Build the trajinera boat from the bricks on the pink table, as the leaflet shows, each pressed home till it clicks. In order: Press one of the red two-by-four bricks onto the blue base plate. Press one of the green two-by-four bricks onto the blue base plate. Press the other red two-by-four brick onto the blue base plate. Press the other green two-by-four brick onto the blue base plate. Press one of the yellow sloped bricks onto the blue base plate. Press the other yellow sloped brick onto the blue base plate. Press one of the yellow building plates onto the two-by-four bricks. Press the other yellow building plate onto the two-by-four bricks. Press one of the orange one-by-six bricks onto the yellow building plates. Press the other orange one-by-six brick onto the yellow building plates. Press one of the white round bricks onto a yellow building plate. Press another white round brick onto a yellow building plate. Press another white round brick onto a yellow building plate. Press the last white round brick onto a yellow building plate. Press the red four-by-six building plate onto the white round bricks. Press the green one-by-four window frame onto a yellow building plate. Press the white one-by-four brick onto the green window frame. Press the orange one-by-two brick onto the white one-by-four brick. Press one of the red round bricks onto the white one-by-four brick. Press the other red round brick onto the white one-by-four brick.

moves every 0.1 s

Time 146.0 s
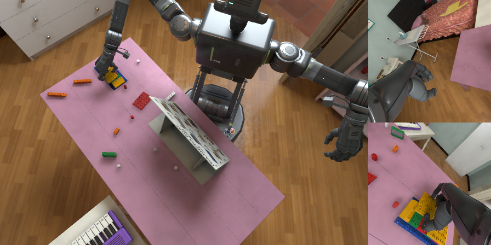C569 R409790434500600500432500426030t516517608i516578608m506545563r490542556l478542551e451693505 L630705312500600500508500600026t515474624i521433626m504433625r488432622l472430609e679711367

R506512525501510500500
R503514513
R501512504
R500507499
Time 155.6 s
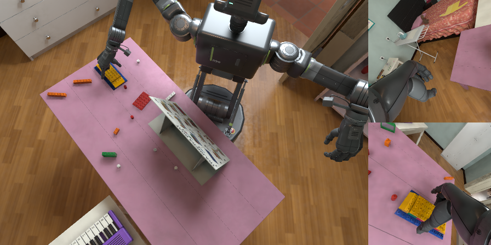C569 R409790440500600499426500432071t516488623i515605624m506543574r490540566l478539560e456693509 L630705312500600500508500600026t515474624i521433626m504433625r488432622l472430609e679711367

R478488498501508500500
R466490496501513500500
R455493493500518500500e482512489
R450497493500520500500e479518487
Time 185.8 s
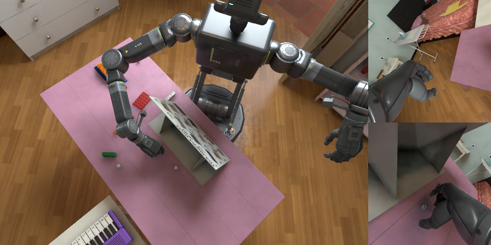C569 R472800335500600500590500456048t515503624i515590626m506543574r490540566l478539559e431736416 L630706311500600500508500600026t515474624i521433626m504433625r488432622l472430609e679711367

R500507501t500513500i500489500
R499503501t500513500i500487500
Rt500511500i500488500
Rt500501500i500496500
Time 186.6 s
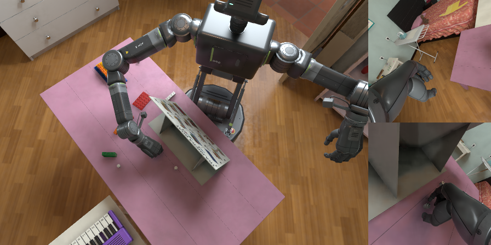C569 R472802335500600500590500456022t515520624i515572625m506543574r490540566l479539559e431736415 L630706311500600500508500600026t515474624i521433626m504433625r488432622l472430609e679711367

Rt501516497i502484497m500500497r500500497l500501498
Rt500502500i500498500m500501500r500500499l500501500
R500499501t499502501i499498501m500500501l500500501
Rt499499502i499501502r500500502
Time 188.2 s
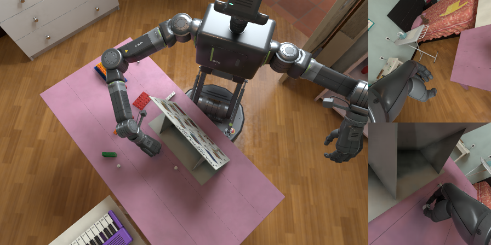C569 R472797335500600500590500456004t515532625i516558626m507544569r490540561l479540555e430734416 L630706311500600500508500600026t515474624i521433626m504433625r488432622l472430609e679711367

R500481501t501508498m500500497r500501498l500501498
R500492501
hold
Rm500501499r499501499
hold
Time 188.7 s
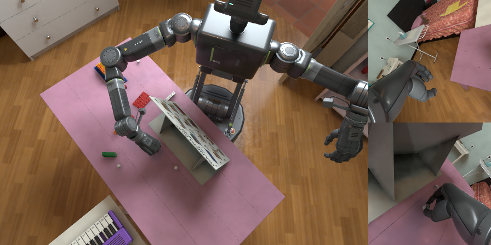C569 R472792335500600500590500456004t515532625i516558626m507544566r490541559l479541553e430732416 L630706311500600500508500600026t515474624i521433626m504433625r488432622l472430609e679711367

R497495499
R494489496
R490486492
R488488490
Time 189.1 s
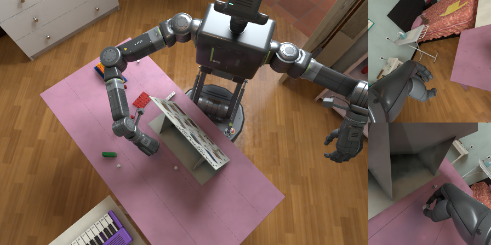C569 R470789333500600500590500456004t515532625i516558626m507545566r490541558l479541553e430731415 L630706311500600500508500600026t515474624i521433626m504433625r488432622l472430609e679711367

R486486492500502500500
R485480495500505500500e497489501
R478479501500512500500e492486512
R470484506500519500500
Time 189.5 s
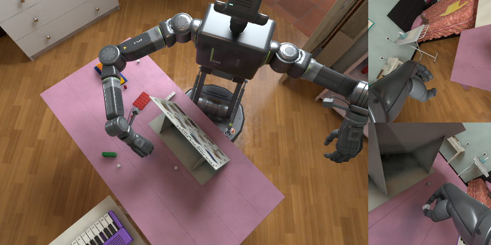C569 R464782331500600500586500450004t515532625i516558626m507545566r490541558l479541553e429728416 L630706311500600500508500600026t515474624i521433626m504433625r488432622l472430609e679711367

R463492511500525500500
R459496514500527500500
R457499517500529500500
R457499518499529500500
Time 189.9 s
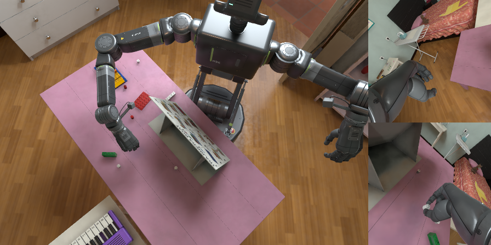C569 R448780335500600500563500422004t515532625i516558626m507545566r490541558l479541553e424725429 L630706311500600500508500600026t515474624i521433626m504433625r488432622l472430609e679711367

R457499521499529500500
R458499523500528500500
R458499526500528500500
R458499528500529500500
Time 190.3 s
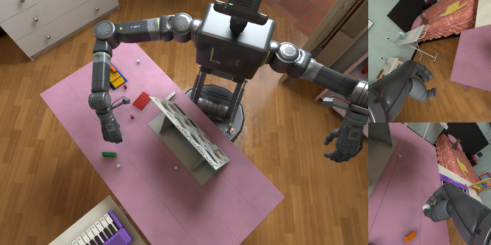C569 R431780344500600500527500404004t515532625i516558626m507545566r490541558l479541553e422722444 L630706311500600500508500600026t515474624i521433626m504433625r488432622l472430609e679711367

R459499531500529501500
R460500534500529500500
R462499536500528500500
R462499539500528500500
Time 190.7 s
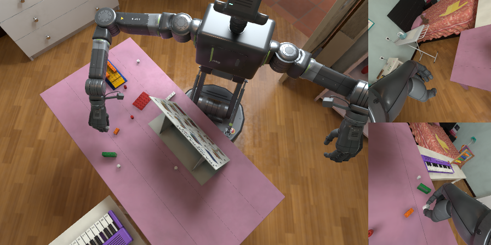C569 R414780357500600499488499401004t515532625i516558626m507545566r490541558l479541553e423718458 L630705311500600500508500600026t515474624i521433626m504433625r488432622l472430609e679711367

R465499541501528500500
R466499544501529500500
R469500546500529500500
R471500548500529500500
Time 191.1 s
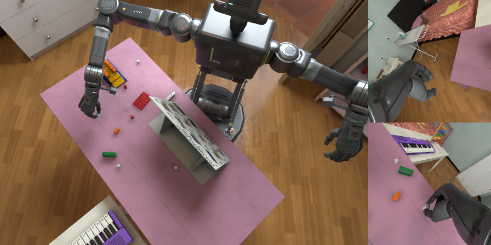C569 R401780375500600500450500413004t515532625i516558626m507545566r490541558l479541553e426714471 L630705311500600500508500600026t515474624i521433626m504433625r488432622l472430609e679711367

R475499549500528500500e511491530
R477499550500528500500e513492530
R480499551500527500500e514492529
R483500552501527500500t502508498e514492526
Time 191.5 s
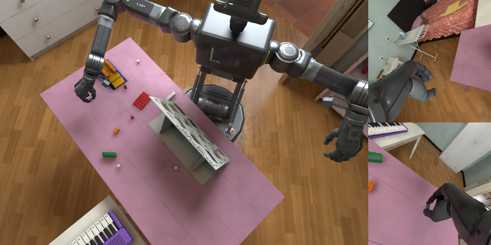C569 R391780395500600499421499438004t515532625i516558626m507545566r490541558l479541553e431710483 L630705311500600500508500600026t515474624i521433626m504433625r488432622l472430609e679711367

R486499553501527500500
R490499554500527500500
R493500555500527500500
R496500555501527500500
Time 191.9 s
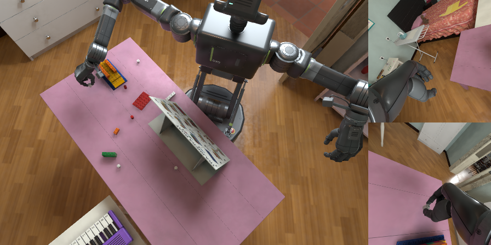C569 R386780417500600499404499472004t516532625i516558626m507545566r490541558l479541553e437706494 L630705312500600500508500600026t515474624i521433626m504433625r488432622l472430609e679711367

R499499554501527500500e518494522
R502499554501527500500e520496523
R505500553500526500500
R508501550500525499500
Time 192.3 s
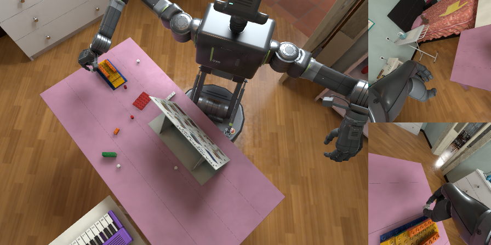C569 R387780438499600499400499508004t516532625i516558626m507545566r490541558l479541553e445704503 L630705312500600500508500600026t515474624i521433626m504433625r488432622l472430609e679711367

R509505542501521499500
R508510531501516500500
R505512518501509500500
R502512507
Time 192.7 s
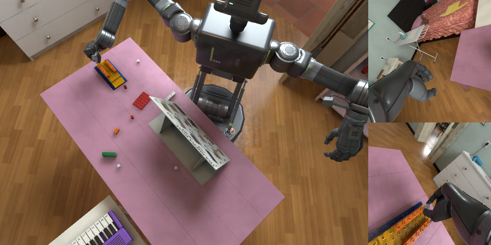C569 R390784452499600500405500531004t516532625i516558626m507545566r490541558l479541553e450702507 L630705312500600500508500600026t515474624i521433626m504433625r488432622l472430609e679711367

R500509500
R499505498500500500500
hold
hold
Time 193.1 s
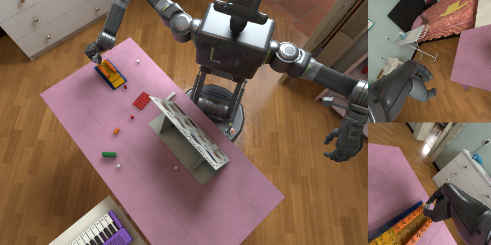C569 R390786452500600500405500532004t516532625i516558626m507545566r490541558l479541553e449702506 L630705312500600500508500600026t515474624i521433626m504433625r488432622l472430609e679711367

hold
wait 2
R500500498
hold
R501500498
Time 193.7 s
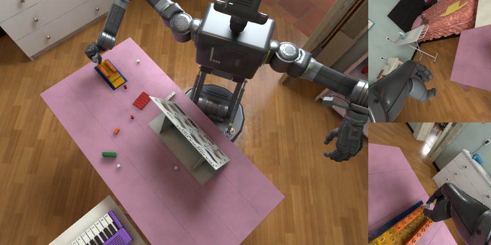C569 R390787452500600500405500532004t516532625i516558626m507545566r490541558l479541553e449703506 L630705312500600500508500600026t515474624i521433626m504433625r488432622l472430609e679711367

hold
hold
R500501499
R500503498
R500504498
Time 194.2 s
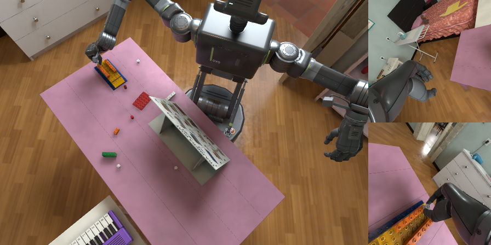C569 R390787452500600500405500532004t516532625i516558626m507545566r490541558l479541553e448703506 L630705312500600500508500600026t515474624i521433626m504433625r488432622l472430609e679711367

R500504499
hold
R499501499
hold
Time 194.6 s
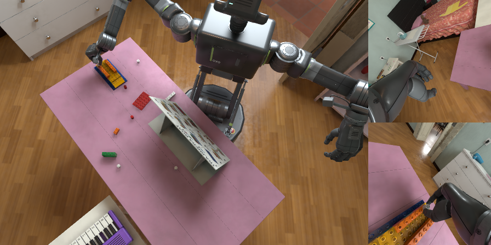C569 R390788452500600500405500532004t516532625i516558626m507545566r490541558l479541553e448703505 L630705312500600500508500600026t515474624i521433626m504433625r488432622l472430609e679711367

hold
R500501499
Rt500508498
hold
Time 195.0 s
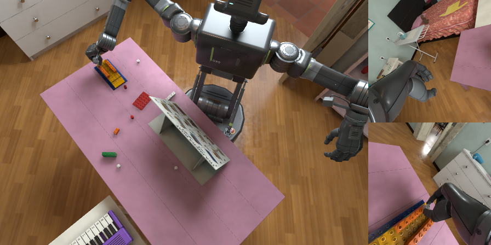C569 R390788452500600500405500532004t516532625i516558626m507545566r490541558l479541553e448703505 L630705312500600500508500600026t515474624i521433626m504433625r488432622l472430609e679711367

R499500500t500512497i502490497m500500499r500501499l500500499
R499499500i502489496m500500498
Rt501512496r500501498l500501499
Rm500500498l500501499
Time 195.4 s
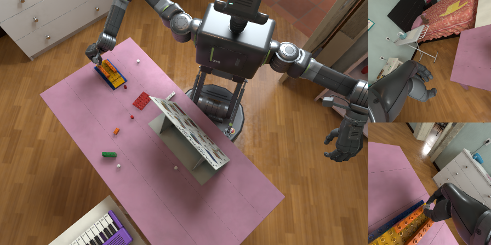C569 R390788452500600500405500532004t515533625i516558626m507545564r490542557l478541552e448703505 L630705312500600500508500600026t515474624i521433626m504433625r488432622l472430609e679711367

hold
R500500499
R500501499
R500502499
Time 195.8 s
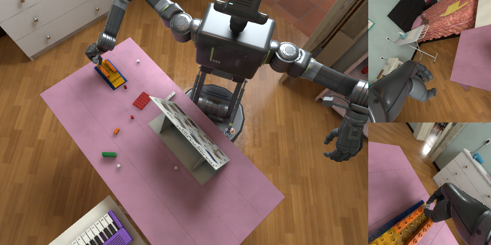C569 R390788452500600500405500532004t515533624i516558626m507545563r490542556l478542551e448703505 L630705312500600500508500600026t515474624i521433626m504433625r488432622l472430609e679711367

R500502499
R500503499
hold
hold
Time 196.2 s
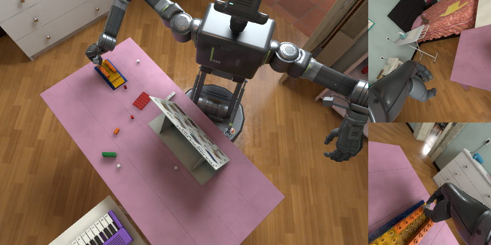C569 R390789452500600500405500532003t515533624i516558626m507545563r490542556l478542551e448703505 L630705312500600500508500600026t515474624i521433626m504433625r488432622l472430609e679711367

hold
R499502500t502513496i502487495
R499503500t502516495i503484494
R499504500t502517495i503483494
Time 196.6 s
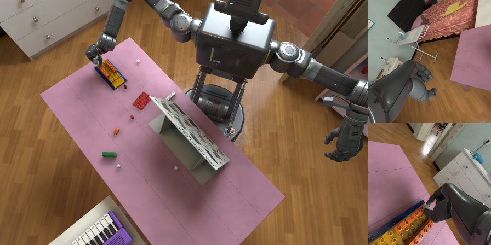C569 R390790452500600500405500532003t515533624i516558626m507545563r490542556l478542551e448703505 L630705312500600500508500600026t515474624i521433626m504433625r488432622l472430609e679711367

R499505500
hold
hold
hold
R499502499t501509498i500492498
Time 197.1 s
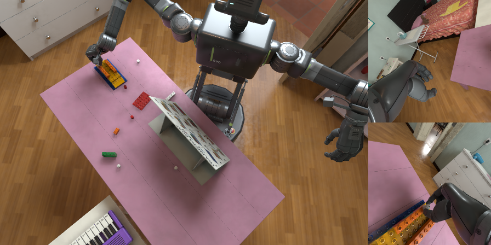C569 R390790452499600500405499532004t515532625i517557626m507545563r490542556l478542551e447703505 L630706312499600500508500600026t515474624i521433626m504433625r488432622l472430609e679711367

R499501499t500501500i500501500e501503502
R499501500t500499500
R500501500t501499500i501502500
Rt500498500i500502500
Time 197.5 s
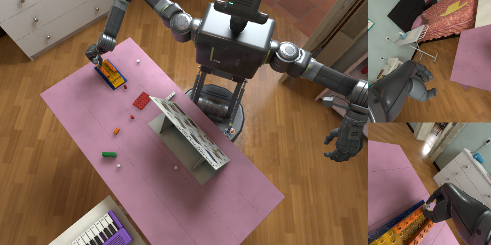C569 R390790452500600500405500532007t515529625i517559626m507545563r490542556l478542551e448704505 L630705312500600500508500600026t515474624i521433626m504433625r488432622l472430609e679711367

Rt500498500i500503500
Rt500492499i499509499m500499504r500499502l501498502
Ri499510500m500498507r500498506l500499502
Rt500496500i498508500m500499508l501498505
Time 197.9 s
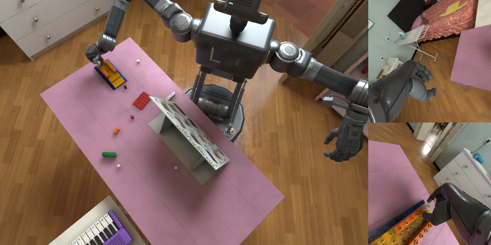C569 R390790452500600500405500532018t515523624i516568626m507543568r490541560l478541553e448704505 L630705312500600500508500600026t515474624i521433626m504433625r488432622l472430609e679711367

Rm499500506l500500504
R500495499t500501500m499501504r500500502l500499502
R500487499m500500502r500500502l500500502
R497482489500497500500m500500502r500500502
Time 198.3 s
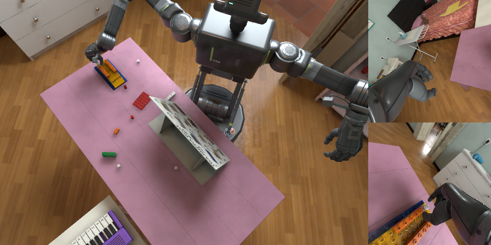C569 R390787452500600500405500531019t515523624i515571626m506543573r490540563l478540557e448703506 L630705312500600500508500600026t515474624i521433626m504433625r488432622l472430609e679711367

R491483472500492500500r500500502
R487488456500487500500r500500502l500500502
R486494447501484500500
R489498443501483500500l501500501
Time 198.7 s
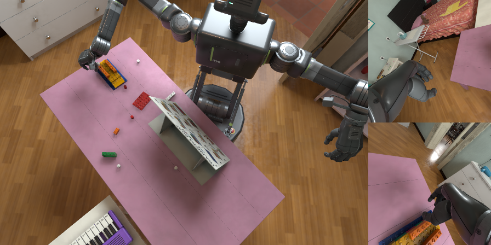C569 R385783435500600500401500514018t515523624i515571626m506543574r490540566l478540559e442704500 L630705312500600500508500600026t515474624i521433626m504433625r488432622l472430609e679711367

R491499442500483500500l501499501e476513471
R494499442500483500500e478514470
R497499442500483500500
R501500442500483500500
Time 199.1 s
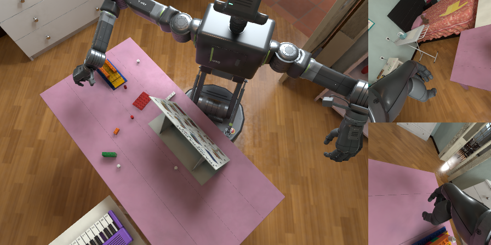C569 R383783412500600501401501490018t515523624i515571626m506543574r490540566l479539560e433709487 L630705312500600500508500600026t515474624i521433626m504433625r488432622l472430609e679711367

R503499442499484501500
R505499442499484501500
R508499443500484500500
R511499443500484500500
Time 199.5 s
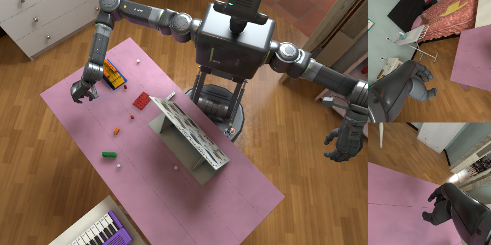C569 R385783389500600501405500468018t515523624i515571626m506543574r490540566l479539560e426714473 L630705311500600500508500600026t515474624i521433626m504433625r488432622l472430609e679711367

R514499444500484500500
R516499444499484500500
R518499445499485500500
R521499446499485501500e495505462
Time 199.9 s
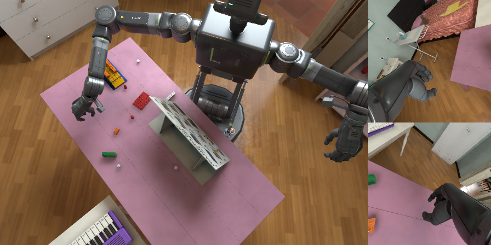C569 R392783367500600500414500448018t515523624i515571626m506543574r490540566l479539560e423718459 L630705311500600500508500600026t515474624i521433626m504433625r488432622l472430609e679711367

R524499447500485501500
R525498449500485500500
R528500450500485500500
R529499451499485500500
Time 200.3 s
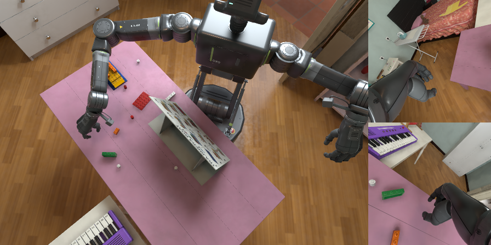C569 R402783346500600501427500432018t515523624i515571626m506543574r490540566l479539560e422720443 L630706311500600500508500600026t515474624i521433626m504433625r488432622l472430609e679710368

R532499451499485500500
R534499453500485500500
R536499455500485500500e508503462
R536501458499486500500e509502463
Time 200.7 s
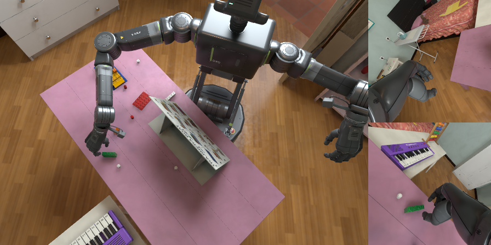C569 R416783327500600501443501418018t515523624i515571626m506543574r490540566l479539560e424723427 L630706311500600500508500600026t515474624i521433626m504433625r488432622l472430609e679710368

R537503461499487500500e510503465
R532510468500489501500
R524515477500491500500
R515518487499494500500
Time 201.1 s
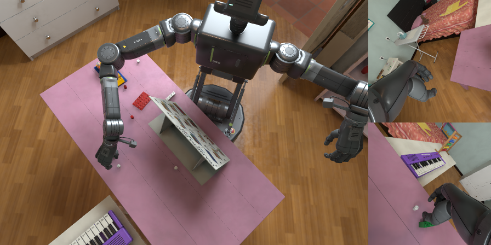C569 R427788315500600501455501411018t515523624i515571626m506543574r490540566l479539560e429725415 L630706311500600500508500600026t515474624i521433626m504433625r488432622l472430609e679711367

R507515495
R501510500
R500505501
hold
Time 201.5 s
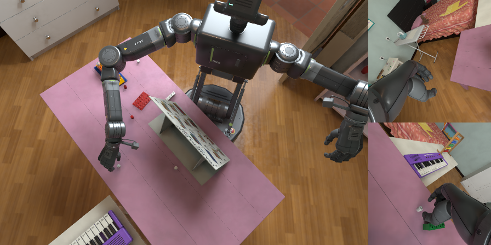C569 R428792314500600500456500410018t515523624i515571626m506543574r490540566l479539560e430727414 L630706311500600500508500600026t515474624i521433626m504433625r488432622l472430609e679711367

R500500501
hold
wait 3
R500498503
hold
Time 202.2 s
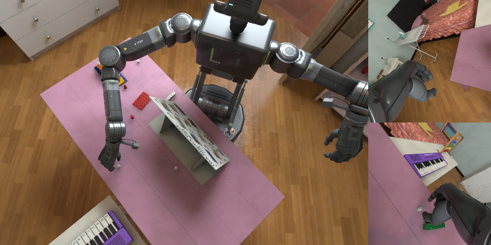C569 R428792315500600500456500410018t515523624i515571626m506543574r490540566l479539560e429727414 L630706311500600500508500600026t515474624i521433626m504433625r488432622l472430609e679711367

hold
hold
R500505501
R501511501
R502517501
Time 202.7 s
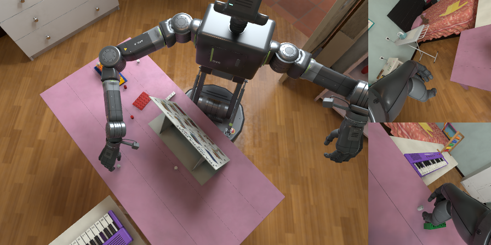C569 R428794315500600500456500410018t515523624i515571626m506543574r490540566l479539560e430728414 L630706311500600500508500600026t515474624i521433626m504433625r488432622l472430609e679711367

R502518500
R501516501
R500512501
R500507501
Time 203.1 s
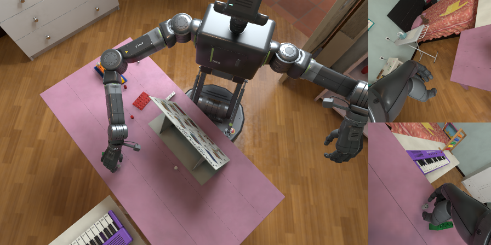C569 R429801315500600500456500410018t515523624i515571626m506543574r490540566l479539560e431731413 L630706311500600500508500600026t515474624i521433626m504433625r488432622l472430609e679711367

R500504501
hold
hold
hold
R500499500
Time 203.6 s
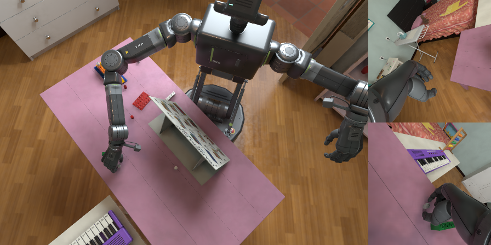C569 R429802315500600500456500410018t515523624i515571626m506543574r490540566l479539560e431732413 L630706311500600500508500600026t515474624i521433626m504433625r488432622l472430609e679711367

hold
R501499500
hold
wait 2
Rt500502500i500496500
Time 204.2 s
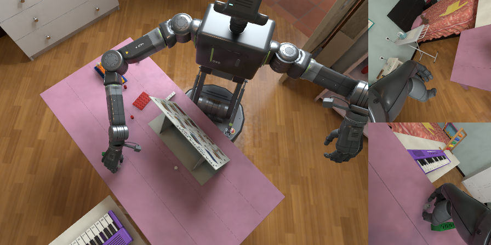C569 R429802314500600500456500410018t515523624i515571626m506543574r490540566l479539560e431732412 L630706311500600500508500600026t515474624i521433626m504433625r488432622l472430609e679711367

Rt500504500i500494500
Rt500504500i500494500
Rt500504500i500494500
Rt500504500i501494500
